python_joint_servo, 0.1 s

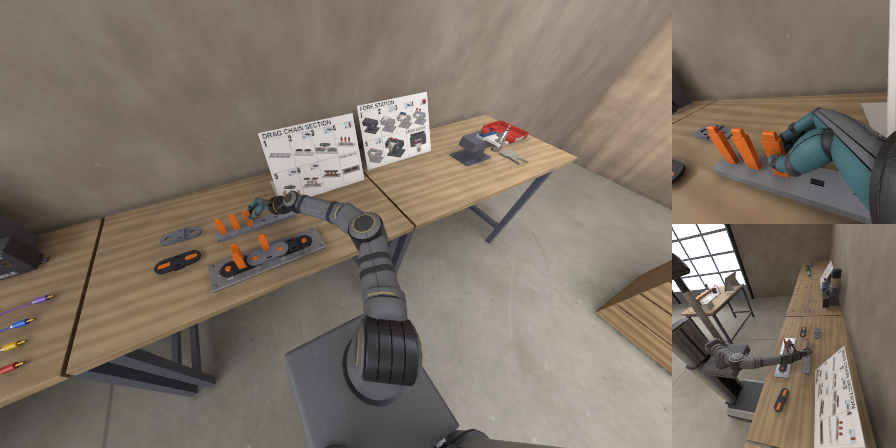R joints 31 87 69 62 -18 21 2, 686 168 64, 0 83 -56, 100 0 0, 9, tips 13 27 104, 18 47 106, 4 50 105. Torso joints 536. Base. Head -26 49. Camera 11 125 686, 59 -29 -75, -44 -90 0
arm.servo_j([0.543, 1.520, 1.212, 1.075, -0.321, 0.361, 0.032])
arm.gripper.move(0.009)
arm.move_thumb(0.013, 0.027, 0.104)
arm.move_index(0.018, 0.047, 0.106)
arm.move_middle(0.004, 0.050, 0.105)
torso.move(0.536)
base.move(0.000, 0.000, 0.000)
head.move(-0.450, 0.849)

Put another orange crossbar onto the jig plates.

arm.gripper.move(0.003)
arm.move_thumb(0.013, 0.028, 0.104)
arm.move_index(0.018, 0.043, 0.106)
arm.move_middle(0.004, 0.045, 0.105)
head.move(-0.448, 0.849)
